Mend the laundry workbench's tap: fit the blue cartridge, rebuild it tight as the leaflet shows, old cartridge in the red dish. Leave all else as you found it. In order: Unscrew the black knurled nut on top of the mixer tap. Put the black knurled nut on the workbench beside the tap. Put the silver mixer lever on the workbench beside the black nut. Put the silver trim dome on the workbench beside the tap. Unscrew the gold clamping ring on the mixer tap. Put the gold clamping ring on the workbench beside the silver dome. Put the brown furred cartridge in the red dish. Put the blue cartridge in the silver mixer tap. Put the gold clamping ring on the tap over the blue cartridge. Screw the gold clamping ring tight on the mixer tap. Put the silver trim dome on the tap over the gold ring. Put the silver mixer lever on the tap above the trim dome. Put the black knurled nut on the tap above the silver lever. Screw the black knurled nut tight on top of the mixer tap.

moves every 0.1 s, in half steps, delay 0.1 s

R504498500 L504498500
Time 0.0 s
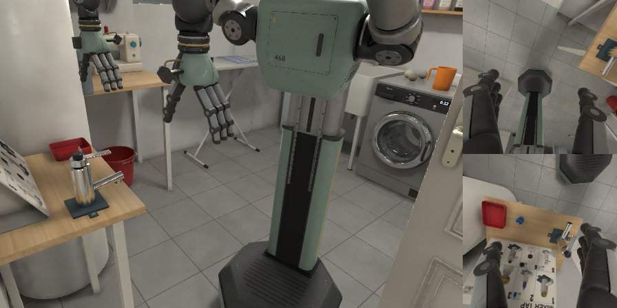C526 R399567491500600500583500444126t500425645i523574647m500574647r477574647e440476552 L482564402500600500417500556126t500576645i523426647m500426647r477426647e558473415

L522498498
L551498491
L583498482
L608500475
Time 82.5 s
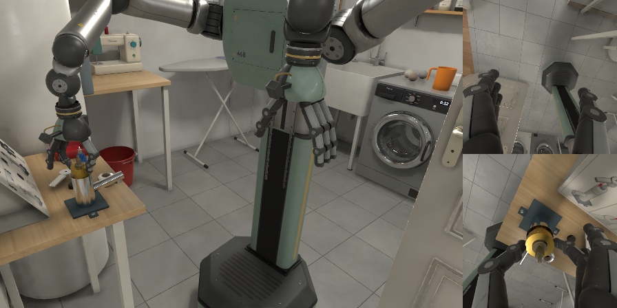C526 R399614442501600500404501529042t500469645i523577645m500530647r477578645e411507509 L530565386500600500427500569126t500576645i523426647m500426647r477426647e603479397

R500496504500536500500t500499500
R500498504500564500500t500499500
R502500504500590500500t500499500m500500499
R502500504500600500500t500495500i500502499m500505500r500502499
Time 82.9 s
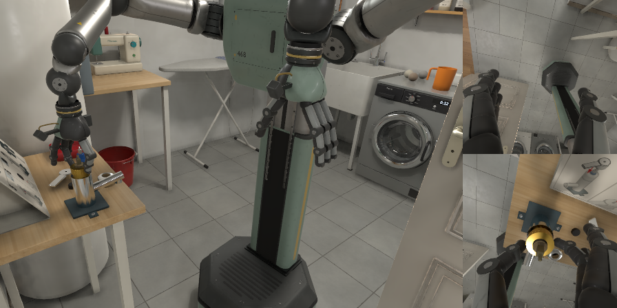C526 R399614442500600500428501569045t500468645i523577645m500531647r477578645e410510510 L530565386500600500427500569126t500576645i523426647m500426647r477426647e602479397

R500500502500604500500t500493500i500512494m500506500r500512494
R500500502500604500500t500495500i500517491m500505500r500517491
R502500504500604500500t500498500i500516490m500502500r500514492
R502498504500602500500i500512491r500513491e500516496
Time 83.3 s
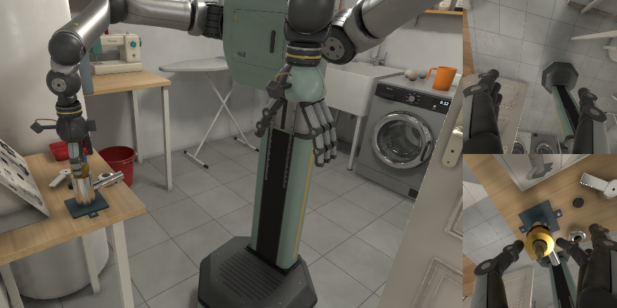C526 R399614442500600499499501600056t500463645i523593637m500536647r477592637e409516511 L530565386500600500427500569126t500576645i523426647m500426647r477426647e602479397

R502498502500602500500i500509493r500509493e505500490
R502498502500604500500i500507495r500507494
R502498502500604500500e502504494
R500500502500602500500i500501499e502500494
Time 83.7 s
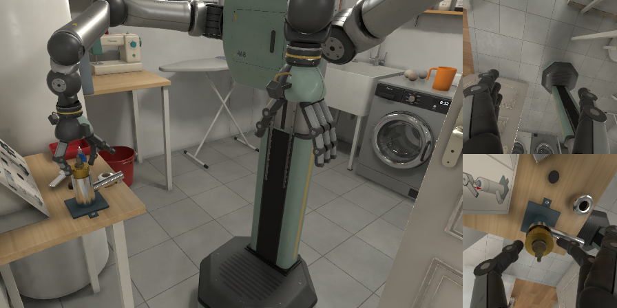C526 R399614442500600500571500571055t500463645i523602630m500536647r477600631e409516511 L530565386500600500427500569126t500576645i523426647m500426647r477426647e602479397

R502498500500602500500r500503497e505500490
R502498502500604500500i500502498e502506494
R500498502500604500500e502502494
R500500504500604500500e502504494
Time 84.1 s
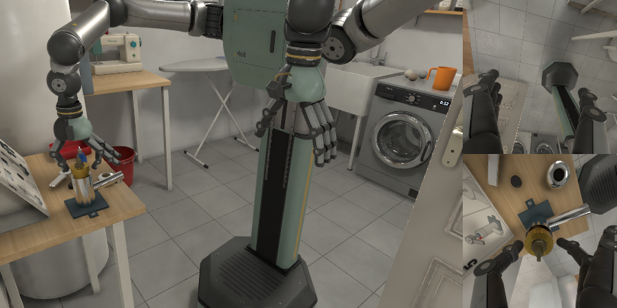C526 R399614442500600500600500510055t500463645i523601631m500536647r477600632e409516511 L530565386500600500427500569126t500576645i523426647m500426647r477426647e602478397

R502498502500602500500e502498496
R500498502500604500500
R500496500500602500500i500503497e500502498
R500500504500602500500e502492496
